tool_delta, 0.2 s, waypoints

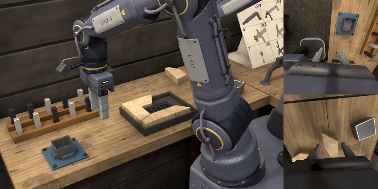R 240 589 1265, 0 100 0, 53 0 -85, 71. L -129 481 817, 0 100 0, -52 0 85, 50. Base. Camera 644, -1 47 88, 100 3 0

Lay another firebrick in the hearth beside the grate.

R499499505 L500500500
